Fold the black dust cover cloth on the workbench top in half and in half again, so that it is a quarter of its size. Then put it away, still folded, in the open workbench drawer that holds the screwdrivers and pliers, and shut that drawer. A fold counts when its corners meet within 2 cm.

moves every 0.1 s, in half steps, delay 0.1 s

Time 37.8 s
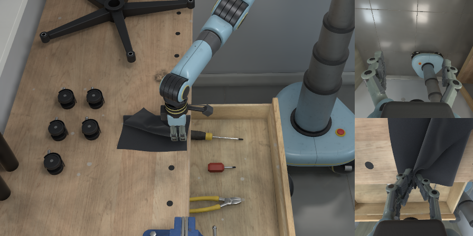C553 R487796449500600500503500600008e530725515 L694769424500600500400500504104e697738499

R504508480497500504500
R500504490497500504519
R499502494497500504500
R499502494495500503507
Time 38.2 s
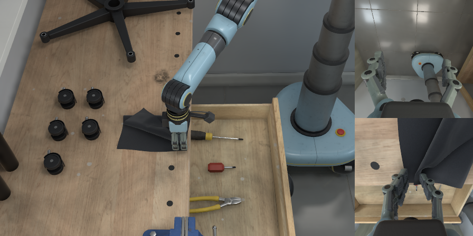C553 R487797447498600498504502600031e532721512 L694769424500600500400500504104e697738499

R500502488493500503500
R500502480493500505500
R501500474491500506500
R500500471489500506500
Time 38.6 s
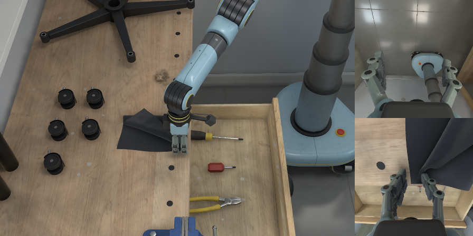C553 R487798442494599491503509600032e533722512 L694769424500600500400500504104e697738499

R498504479491500506500
R500506490
R501506496498500502500
R501506496
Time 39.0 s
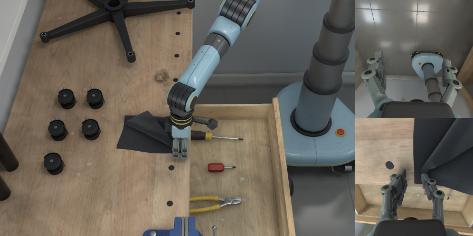C553 R487798440492599488503512599032e534722511 L694769424500600500400500504104e697738499

R500498498
R500486500502500498505
R499460504505500497500
R498440508507502493506
